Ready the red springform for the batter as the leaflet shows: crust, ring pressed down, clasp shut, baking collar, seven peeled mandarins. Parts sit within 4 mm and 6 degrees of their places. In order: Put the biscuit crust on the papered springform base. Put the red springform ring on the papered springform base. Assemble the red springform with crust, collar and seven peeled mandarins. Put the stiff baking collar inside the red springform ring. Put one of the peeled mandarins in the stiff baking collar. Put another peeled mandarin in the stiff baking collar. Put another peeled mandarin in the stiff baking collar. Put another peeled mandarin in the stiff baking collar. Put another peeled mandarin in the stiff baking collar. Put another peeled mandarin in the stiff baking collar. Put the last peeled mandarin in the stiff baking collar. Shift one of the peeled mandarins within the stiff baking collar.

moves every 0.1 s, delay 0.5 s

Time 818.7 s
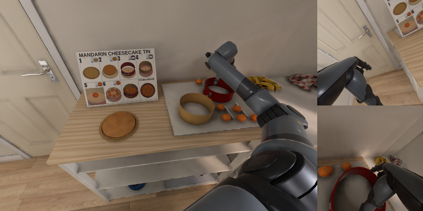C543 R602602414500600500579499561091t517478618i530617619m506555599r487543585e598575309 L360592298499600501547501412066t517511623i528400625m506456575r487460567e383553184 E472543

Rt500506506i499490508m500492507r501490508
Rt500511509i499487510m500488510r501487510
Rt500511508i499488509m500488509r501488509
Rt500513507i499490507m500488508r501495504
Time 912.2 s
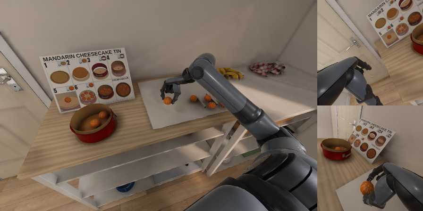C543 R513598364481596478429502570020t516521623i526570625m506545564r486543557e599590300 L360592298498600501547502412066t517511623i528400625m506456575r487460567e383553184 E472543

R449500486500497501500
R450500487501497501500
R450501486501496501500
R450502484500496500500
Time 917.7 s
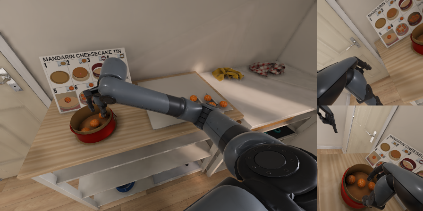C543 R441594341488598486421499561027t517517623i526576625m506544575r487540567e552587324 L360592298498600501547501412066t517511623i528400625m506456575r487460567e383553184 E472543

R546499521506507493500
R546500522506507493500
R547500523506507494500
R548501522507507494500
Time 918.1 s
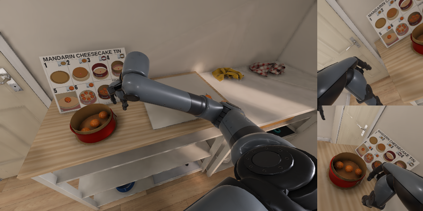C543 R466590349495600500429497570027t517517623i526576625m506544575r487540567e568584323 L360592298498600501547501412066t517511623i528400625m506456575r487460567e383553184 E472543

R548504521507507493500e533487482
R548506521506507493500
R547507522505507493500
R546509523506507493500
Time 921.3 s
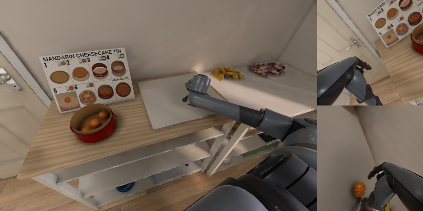C543 R557616398545585528465489593038t517509623i527583625m506544575r487540567e609577295 L360592298498600501547501412066t517511623i528400625m506456575r487460567e383553184 E472543

hold
Rt500507500i499495500
Rt500513500i499489500
Rt500513500i499488500
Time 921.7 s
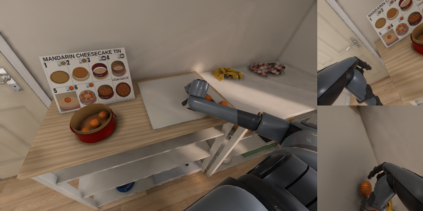C543 R557620397545585528464489593038t517509623i527583625m506544575r487540567e609579295 L360592298498600501547501412066t517511623i528400625m506456575r487460567e383553184 E472543

Rt500510500i499489500
Rt500499500i500499500
Rt501501500i500494499m500500499r500500499
Rt502508498i499489497m500500497r500500497
Rt502514497i499485496
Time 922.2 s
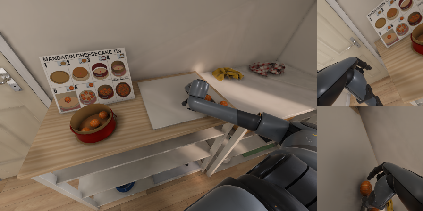C543 R557620397545585528464489593027t517517623i526576625m506544575r487540567e609579295 L360592298498600501547501412066t517511623i528400625m506456575r487460567e383553184 E472543

R500494499m500500497r500500497
R501483499t502516497i499485497m500500497r500500497
R493474496500497500500t502516497m500500497r500500497
R478469492500492500500m500500497r500500497
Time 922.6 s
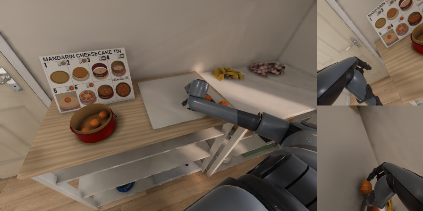C543 R557620397545585528464489593023t516518624i526572625m506544574r487540566e609579295 L360592298498600501547501412066t517511623i528400625m506456575r487460567e383553184 E472543

R465471488500488500500i499486496m500500497r500500497e499486508
R458477486500485500500t503513498i499488497m500500497
R454482485500483500500t503508499i499493498m500500497r500501497
R453485486499483500500t503510499i499491498m500500497
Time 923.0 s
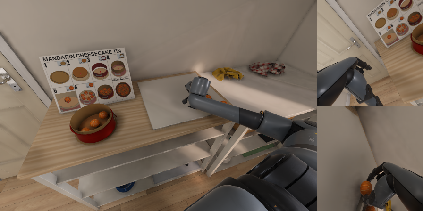C543 R557616397545585528464489593020t516520623i526570625m506544570r487540562e609578295 L360592298498600501547501412066t517511623i528400625m506456575r487460567e383553184 E472543

R453487487499483500500t503509499i500493498
R452489487500482500500t502511498i499491498m500501498r500501499
R452489486500482501500t502512498i499489498r500502499
R452489485500483501500t502514497i499488497
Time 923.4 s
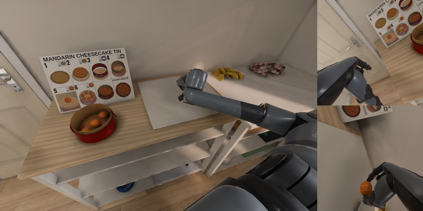C543 R543605393540585535449488585020t515520623i526569625m506544567r487540559e609573298 L360592298498600501547502412066t517511623i528400625m506456575r487460567e383553184 E472543

R452490485500483501500t502515497i499486496
R453490486500482500500t502513498i499488497
R452490488500482500500t503515497i499486496
R450491488499483501500t503516497
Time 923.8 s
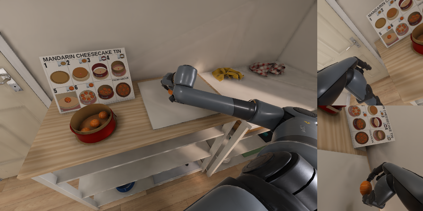C543 R521600386530584544428489569021t516520623i526570625m506544564r487542557e604573304 L360592298498600501547501412066t517511623i528400625m506456575r487460567e383553184 E472543

R450494488499482501500
R452497489500482501500
R453499488500483501500
R454499486500483501500
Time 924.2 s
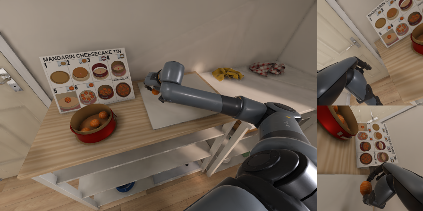C543 R497594379516584551411489545021t515520623i526570625m506545563r486543556e596575311 L360592298498600501547501412066t517511623i528400625m506456575r487460567e383553184 E472543

R454498485500482501500
R453500487500482500500
R452502488500482500500
R451504487500482501500
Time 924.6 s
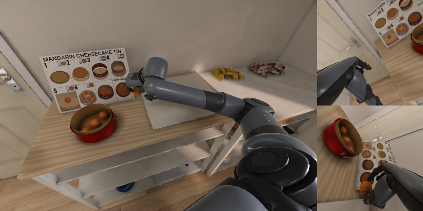C543 R477592374503585553403489523020t515520623i526569625m506545563r486543556e583577319 L360592298498600501547501412066t517511623i528400625m506456575r487460567e383553184 E472543

R451505487500483501500
R452506488500483501500
R455507489500483501500
R458510489500484501500
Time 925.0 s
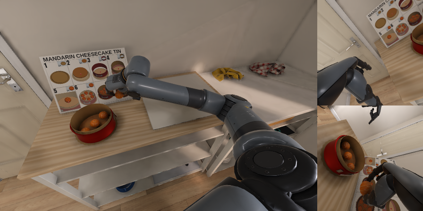C543 R453592367488585551401490493020t515521623i526569625m506545563r486543556e569578325 L360592298498600501547502412066t517511623i528400625m506456575r487460567e383553184 E472543

R467512490500487500500
R479511494500492500500
R490508498500496501500
R498505500t504513498i499488497
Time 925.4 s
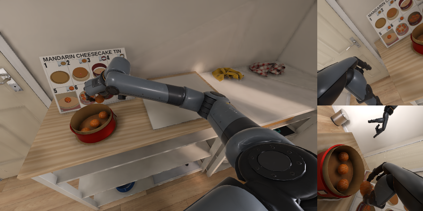C543 R431595361474585546406489467020t515521623i526569625m506545563r486543556e553577328 L360592298498600501547501412066t517511623i528400625m506456575r487460567e383553184 E472543

R501503500t504508499i499493499
Rt504506499i500495499
Rm500500501r500499501
Rt501507499
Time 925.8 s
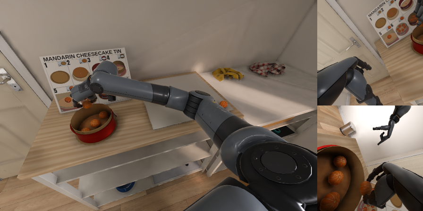C543 R418599357467585542413490452020t515521623i526569625m506545563r486543556e540576328 L360592298498600501547501412066t517511623i528400625m506456575r487460567e384553184 E472543

hold
hold
hold
R501500500
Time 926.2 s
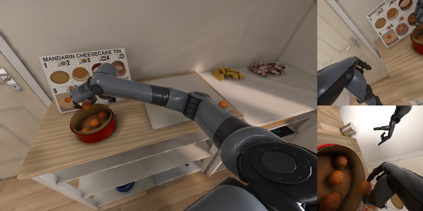C543 R417600357466585541413489451021t517520623i526570625m506545563r486543556e539577328 L360592298498600501547501412066t517511623i528400625m506456575r487460567e383553184 E472543

hold
hold
hold
R500511499
R500523499
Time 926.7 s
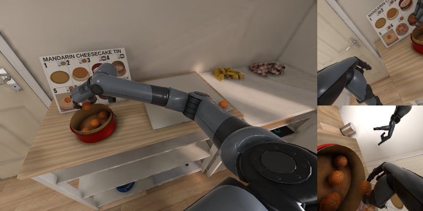C543 R418601357466585541413489451022t517520623i526571625m506545564r486542557e540577328 L360592298498600501547501412066t517511623i528400625m506456575r487460567e383553184 E472543

R500531499
R499533499
R500526500
R501518500
R501509499
hold
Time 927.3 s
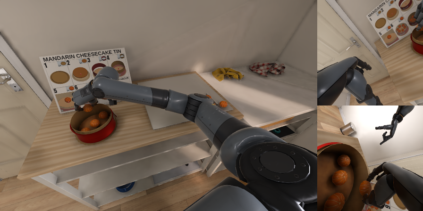C543 R418605357466585541413489451022t517520623i526571625m506545564r486542557e540579327 L360592298498600501547502412066t517511623i528400625m506456575r487460567e383553184 E472543

R500500499
R500500500t500507499
hold
hold
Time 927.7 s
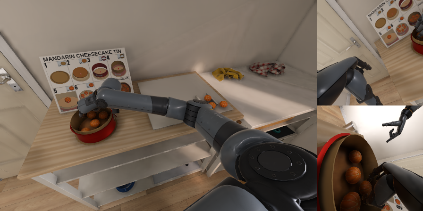C543 R418616357466585541413489451022t517520623i526571625m506545564r486542557e540584325 L360592298498600501547501412066t517511623i528400625m506456575r487460567e383553184 E472543

Rt501505499i500495499
Rt501502500i500498500
Rt500499500i500501500
Rt500499500i500501500
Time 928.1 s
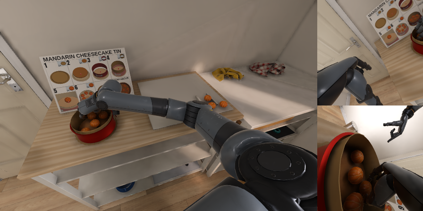C543 R418618356466585541413489451022t517520623i526571625m506545564r486542557e540584325 L360592298498600501547501412066t517511623i528400625m506456575r487460567e383553184 E472543

Rt500498500i500502500
hold
R500498500
R499488499i500501500m500500502r500499501
R499475500t501501500m500499505r500499505
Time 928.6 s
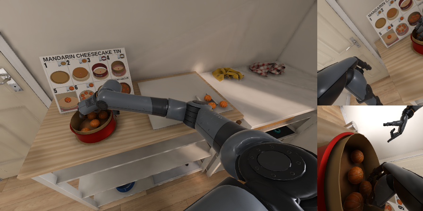C543 R418618356466585541413489451022t516519623i526571625m506545564r486542557e540584325 L360592298498600501547501412066t517511623i528400625m506456575r487460567e383553184 E472543

R503464502499501500500m500498507r500498506
R510459504498503499500m500499507r500498506
R526464507497507497500m500500506r500499505e519482509
R542474510495512496500
R550483512493515496500
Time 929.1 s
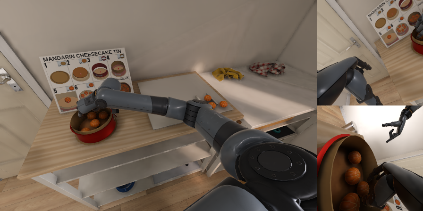C543 R417614356466584541413489451025t516517623i526574625m506545565r487542558e540583325 L360592298498600501547501412066t517511623i528400625m506456575r487460567e383553184 E472543

R552489513492516497500r500500501
R551492512492516497500
R550493512492516497500
R551494512492516497500
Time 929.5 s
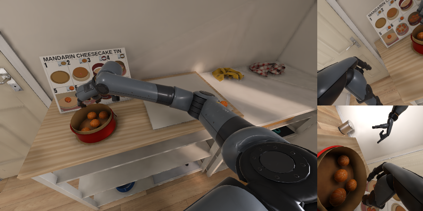C543 R426598359472587541409490459024t517518623i526574625m506544573r487540565e544576329 L360592298498600501547501412066t517511623i528400625m506456575r487460567e384553184 E472543

R552495512492516497500
R552497513492516498500
R551499514492516499500
R550499513492516499500
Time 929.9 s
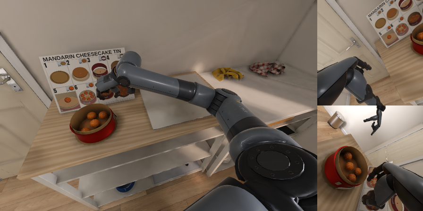C543 R448593364484592536402490483024t517518623i526574625m506544574r487540566e561574328 L360592298498600501547501412066t517511623i528400625m506456575r487460567e383553184 E472543

R549498513492516499500
R549499514491516500500
R549501515491516501500e530485482
R552501516492516501500
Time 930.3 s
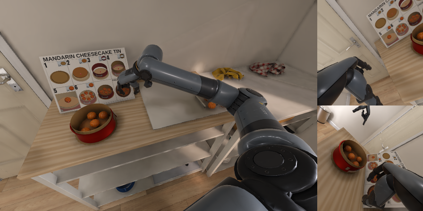C543 R471591370495596527401492508024t517518623i526574625m506544574r487540566e577571325 L360592298498600501547501412066t517511623i528400625m506456575r487460567e383553184 E472543

R553501517493516502500
R553503515493516502500
R553506512492516503500
R553506511492516503500
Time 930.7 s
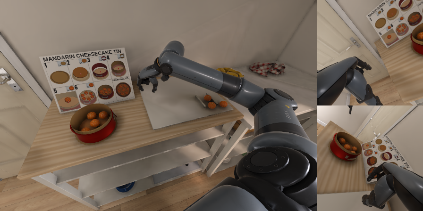C543 R490591375499598517405494530024t517518623i526574625m506544574r487540566e591567318 L360592298498600501547501412066t517511623i528400625m506456575r487460567e383553184 E472543

R553504511493515503500
R553504512494515504500
R554507512494516504500
R554509513494516504500
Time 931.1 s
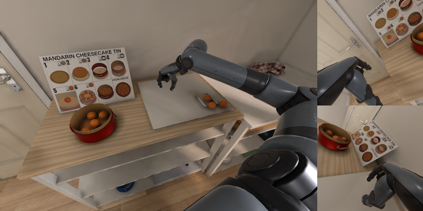C543 R516592382498600505417496555024t517518623i526574625m506544574r487540566e604559308 L360592298498600501547501412066t517511623i528400625m506456575r487460567e383553184 E472543

R553511514494515505500
R553511513494515505500
R551511512495515505500e506508490
R548512511496515505500
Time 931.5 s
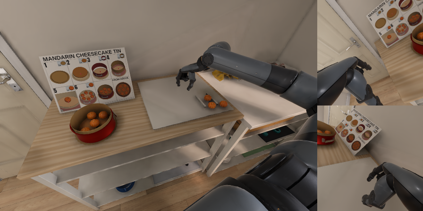C543 R540594388491600495433498574024t517518623i526574625m506544574r487540566e612551298 L360592298498600501547501412066t517511623i528400625m506456575r487460567e383553184 E472543

R543514510496513505500
R529515507497509503500
R516515504499505501500
R507511502500502500500
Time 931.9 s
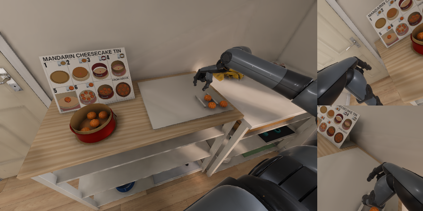C543 R561598393483598490449500586024t517518623i526574625m506544574r487540566e615555292 L360592298498600501547501412066t517511623i528400625m506456575r487460567e383553184 E472543

R502505501500501500500
hold
R499501500
hold
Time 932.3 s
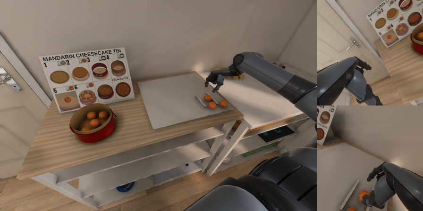C543 R579605397473596489467502594024t517518623i526574625m506544574r487540566e616559290 L360592298498600501547502412066t517511623i528400625m506456575r487460567e383553184 E472543

hold
hold
hold
hold
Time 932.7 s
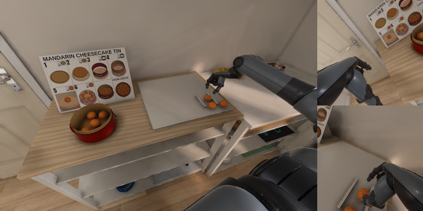C543 R581607398472596489469502595024t517518623i526574625m506544574r487540566e616560290 L360592298498600501547501412066t517511623i528400625m506456575r487460567e383553184 E472543

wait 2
R499510501t500495500i501505500
R499520502t500494500i501507500
R500524501
R500524500e499507499
R500520499
R500514499
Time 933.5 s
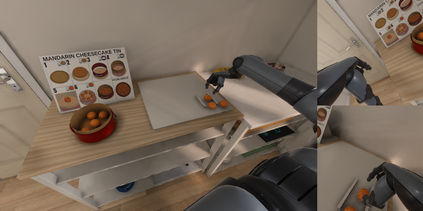C543 R580607398473596489469502595024t517518623i526574625m506544574r487540566e616560290 L360592298498600501547501412066t517511623i528400625m506456575r487460567e383553184 E472543

R500509500
R500504501
hold
R500500500
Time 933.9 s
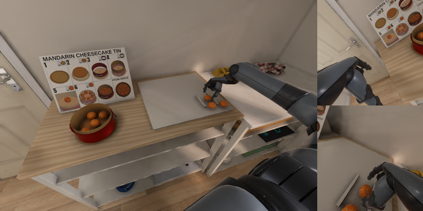C543 R580617398473596489469502595033t517513623i527581625m506544574r487540566e615564290 L360592298498600501547501412066t517511623i528400625m506456575r487460567e383553184 E472543

hold
hold
Rt500507500i500495500
Rt500512500i499489500
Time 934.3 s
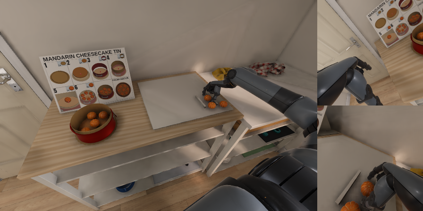C543 R580621398473596489469502595033t517512623i527581625m506544574r487540566e615566291 L360592298498600501547501412066t517511623i528400625m506456575r487460567e383553184 E472543

Ri499488500
Rt500504499i500496499
Rt501508499i500492498m500500498r500501498
Rt502514497i499487496m500500497r500500497
R500493500t502515497i499486497
R499481500t502516497i499485497m500500497r500500497
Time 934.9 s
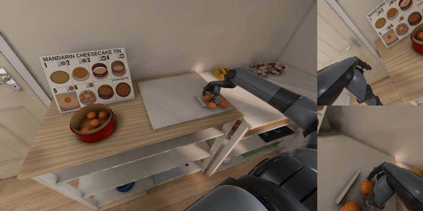C543 R580621398473596489469502595026t517518624i526576625m506544574r487540566e615566291 L360592298498600501547501412066t517511623i528400625m506456575r487460567e383553184 E472543

R490474496500497500500m500500497r500500497
R474474489500491500500m500500497
R462478483500487500500i499485496m500500497r500500497
R455484480500485500500e500494501
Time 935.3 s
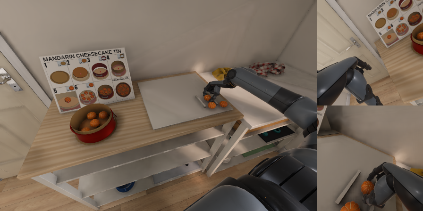C543 R580622398473596489469502595020t516521623i526572625m506544573r487540565e615566291 L360592298498600501547501412066t517511623i528400625m506456575r487460567e383553184 E472543

R453489479500483500500m500500497r500501497e498493505
R454492480500483500500
R453493481499483500500m500500497r500501498
R451493482499483501500
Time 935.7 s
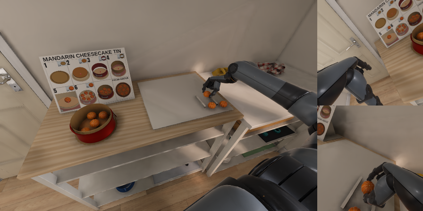C543 R575612396473596488463502593019t516523623i526572625m506544569r487540561e615563290 L360592298498600501547501412066t517511623i528400625m506456575r487460567e383553184 E472543

R451493482500484501500
R452494481500484500500t504515497m500501499r500502499
R451494480500484500500
R449492481500484501500
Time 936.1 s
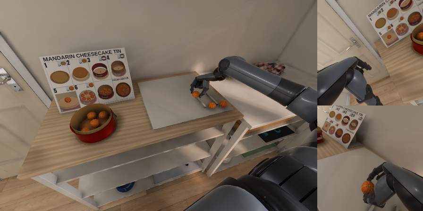C543 R554607387478596482442502581019t515523623i526571625m506544566r487541558e615560292 L360592298498600501547501412066t517511623i528400625m506456575r487460567e383553184 E472543

R449491480500483501500
R451491478500483501500
R451491477500484500500
R451492477500484500500
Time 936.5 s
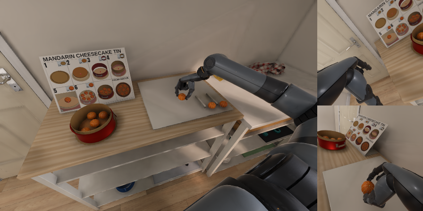C543 R533604378483596476423502564019t516523623i526571625m506544564r487542557e610562299 L360592298498600501547501412066t517511623i528400625m506456575r487460567e383553184 E472543

R451493478500484501500
R452493480500484501500
R453492481500484500500
R452491481500483500500
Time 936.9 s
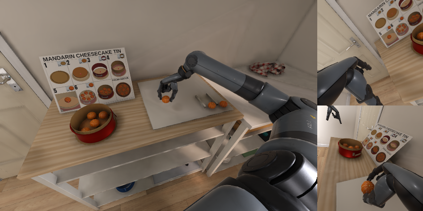C543 R510600368489596473409502542019t516523623i526571625m506545563r486543556e601568309 L360592298498600501547501412066t517511623i528400625m506456575r487460567e383553184 E472543

R451492481500483501500e456501518
R450494481500484501500e453498516
R451495482500484500500
R451494481500484500500
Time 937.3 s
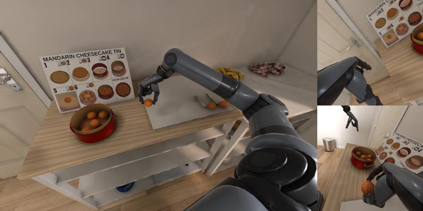C543 R491598359496596471402502521019t516523623i526571625m506545563r486543556e587573319 L360592298498600501547501412066t517511623i528400625m506456575r487460567e383553184 E472543

R450495480500484501500
R451497479500484501500
R455504480500485500500
R459514481501486500500
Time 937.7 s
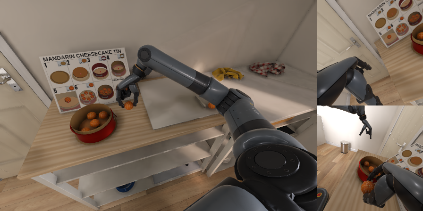C543 R468594349504596471400502493019t516523623i526571625m506545563r486543556e567573327 L360592298498600501547501412066t517511623i528400625m506456575r487460567e383553184 E472543

R470519486501490501500
R485519493500495501500
R495515498
R500508500
